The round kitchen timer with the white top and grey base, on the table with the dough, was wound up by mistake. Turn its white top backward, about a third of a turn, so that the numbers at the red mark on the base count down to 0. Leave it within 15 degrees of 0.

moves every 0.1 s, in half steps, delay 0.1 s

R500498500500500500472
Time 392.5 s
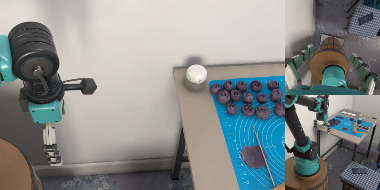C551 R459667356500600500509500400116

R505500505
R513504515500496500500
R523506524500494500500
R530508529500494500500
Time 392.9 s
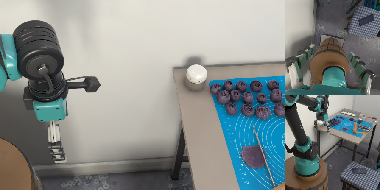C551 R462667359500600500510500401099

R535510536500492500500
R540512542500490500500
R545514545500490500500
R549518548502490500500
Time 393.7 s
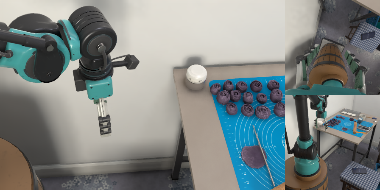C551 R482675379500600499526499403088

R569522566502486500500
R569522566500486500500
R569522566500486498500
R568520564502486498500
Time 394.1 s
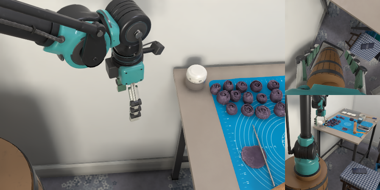C551 R497680393499600499536499407088

R562520561502486498500
R558518560500486498500
R555518559500486500500
R555518557502488500500
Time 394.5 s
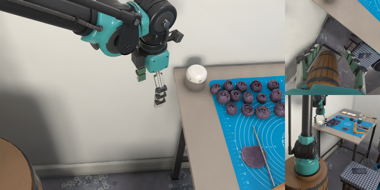C551 R511685407500600499546499411088

R552518550502490498500
R547516545500490498500
R540512542500490498500
R535510536500492498500
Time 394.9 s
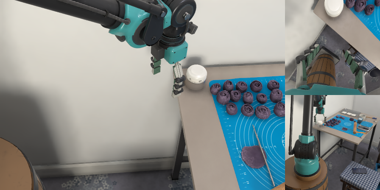C551 R522690418500600499553500415088

R530508529502494500500
R523506524502494500500
R515502516
hold
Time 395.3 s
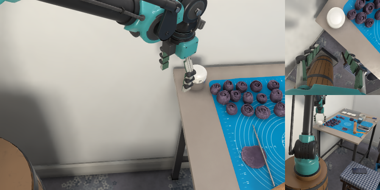C551 R529692424500600500557500418088

hold
hold
hold
hold
R497494497
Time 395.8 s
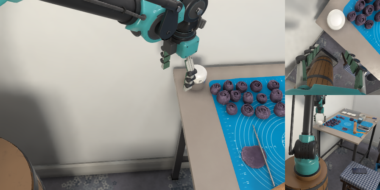C551 R529692425500600500557500418088

hold
hold
hold
R503502503500500500494
R509508506
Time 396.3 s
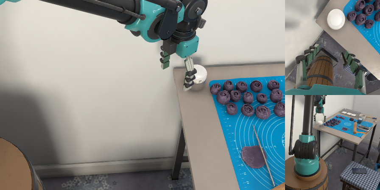C551 R529692425500600500557500418088

R512514511
R515518516
R518522520
R520522521
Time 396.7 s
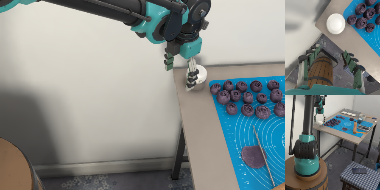C551 R532696428500600500557500418082

R518520518
R517518516
R513514513
R510510510
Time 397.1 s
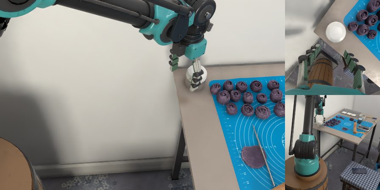C551 R536701432500600500557500418082

R503504505
hold
hold
R504496501500500498496
R509498504
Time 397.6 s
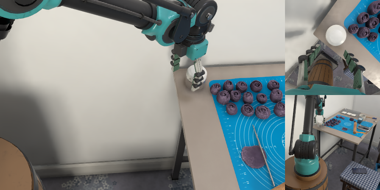C551 R537702433500600500557500418082

R514500509
R519502515500500500506
R523504517
R523504517
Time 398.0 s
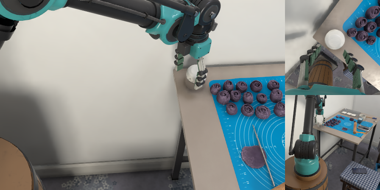C551 R541703435500600500557500418078

R521502515
R520502513
R516502510
R511500506
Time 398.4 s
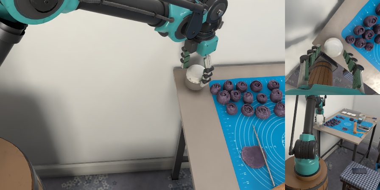C551 R546704439500600500557500418078

R505496503
hold
hold
hold
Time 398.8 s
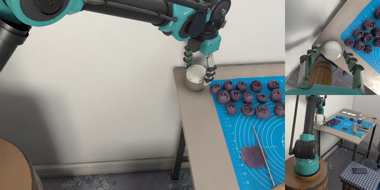C551 R547705440500600500557500418078

R498494498500500500476
R498492498
R498492498
hold
hold
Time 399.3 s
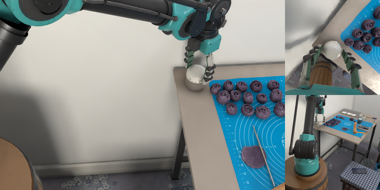C551 R547704440500600500557500418062

hold
hold
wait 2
R500496500500494500500
R500498500500488500500
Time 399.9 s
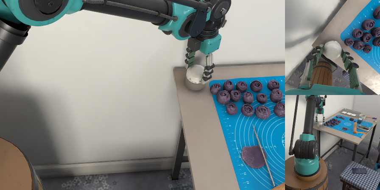C551 R547704440500600500558500418060

R498498500500482500500
R498498500500478500500
R498498500500476500500
R498498498500478500500
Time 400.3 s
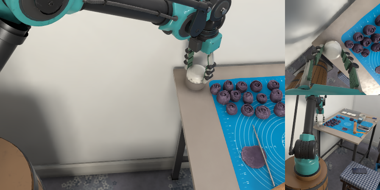C551 R547704440500600500569500427060

R498498498500482500500
R498498498500486500500
R498498498500492500500
hold
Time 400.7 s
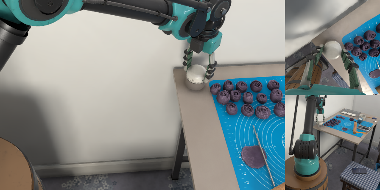C551 R547704440500600500577500436060

hold
R498500500
R498500500500498500500
R498502500500494500500
R498502500500492500500
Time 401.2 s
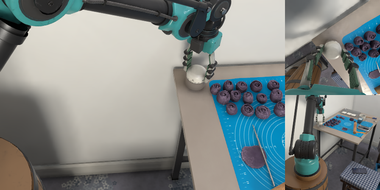C551 R547704440500600500578500438060

R498502500500488500500
R498502498500486500500
R498502498500482500500
R498502498500480500500
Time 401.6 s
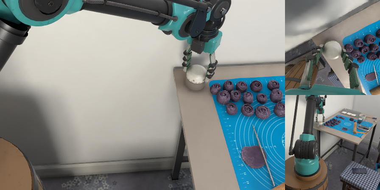C551 R547704440500600500584500445060

R498502498500478500500
R498502498500476500500
R498502498500474500500
R498502498500472500500
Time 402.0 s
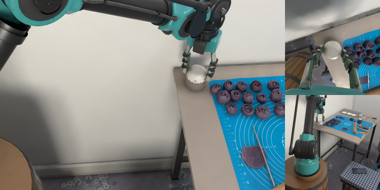C551 R547704440500600500592500461060

R498502498500470500500
R498502498500468500500
R498502500500466500500
R498502500500466500500
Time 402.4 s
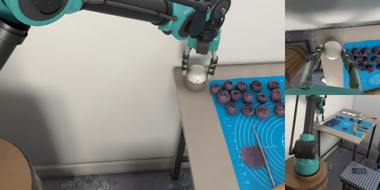C551 R547704440500600500598500483060

R498502500500464500500
R498502500500464500500
R498502498500464500500
R500502498500462500500
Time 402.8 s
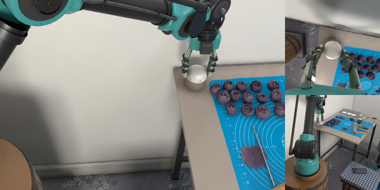C551 R547704440500600500600500509060

R500502498500462500500
R500502500500462500500
R500502500500462500500
R500502500500464500500
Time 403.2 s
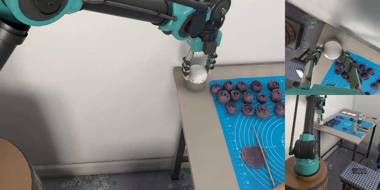C551 R547704440500600500593500537060

R500502500500464500500
R500502500500464500500
R500502500500466500500
R500502500500468500500
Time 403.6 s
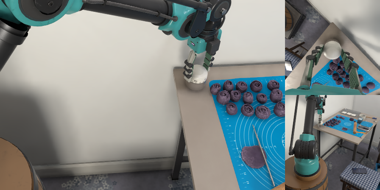C551 R547704440500600500580500560060

R500500500500470500500
R498500500500470500500
R498500500500472500500
R498500500500474500500
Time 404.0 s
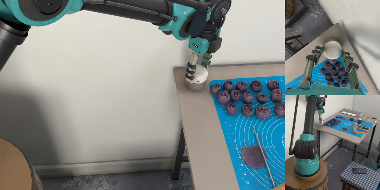C551 R548704440500600500565500576060

R498500500500478500500
R498500500500480500500
R498500500500480500500
R498500500500482500500
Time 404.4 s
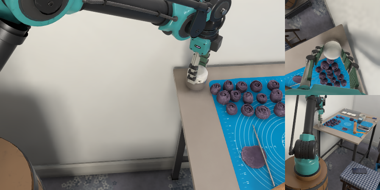C551 R548704440500600500551500586060

R498500500500486500500
R498500500500490500500
R498500500500494500500
hold
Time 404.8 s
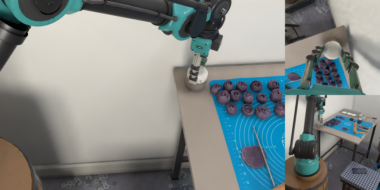C551 R548704440500600500543500590060

hold
R498500500500496500500
R498500500500492500500
R498500500500488500500
R500500500500486500500
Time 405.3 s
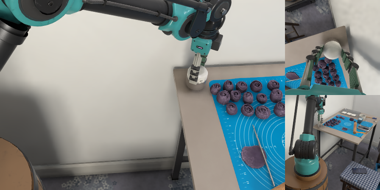C551 R548704440500600500540500592060

R500500500500486500500
R498502500500490500500
hold
R498500500500498500500
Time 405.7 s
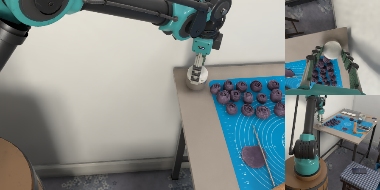C551 R548704440500600500531500595060

hold
hold
R498500500500500500515
hold
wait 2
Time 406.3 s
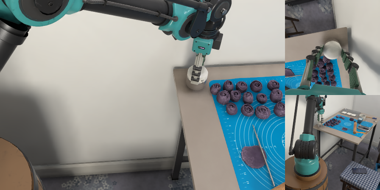C551 R548704440500600500530500595060

hold
R498498498
R498494498
R500490498
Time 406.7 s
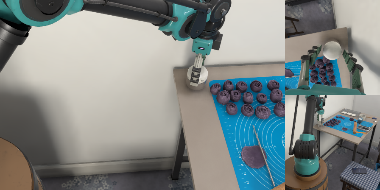C551 R548704440500600500530500595075

R500482498
R498474498
R498468498
R498464498
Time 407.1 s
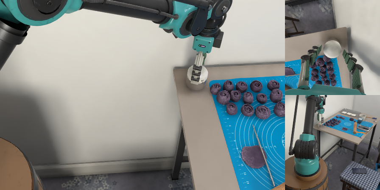C551 R548701440500600500530500595075

R495460493
R493458486
R487460475
R480460463
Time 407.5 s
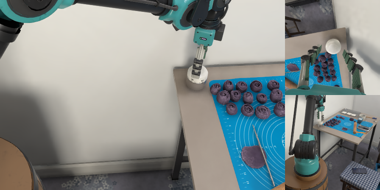C551 R547694439500600500530500595075

R473460453500500500540
R469462446
R466464441
R466466439
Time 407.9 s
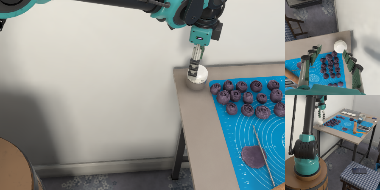C551 R542686429500600500530500595077

R469468444
R472472453
R477478464
R485486474
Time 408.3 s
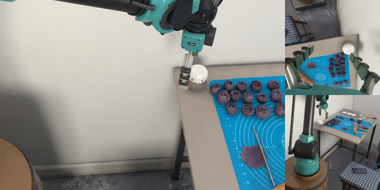C551 R535680418500600501530499595115

R491490484
hold
hold
hold
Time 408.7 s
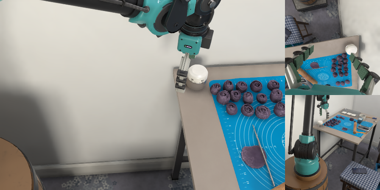C551 R534678414500600500530500595115

hold
hold
hold
hold
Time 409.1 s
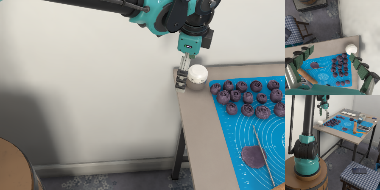C551 R534678414500600500530500595115

hold
hold
hold
hold
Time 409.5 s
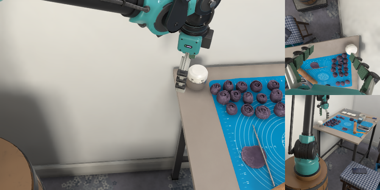C551 R534678414500600500530500595115

done
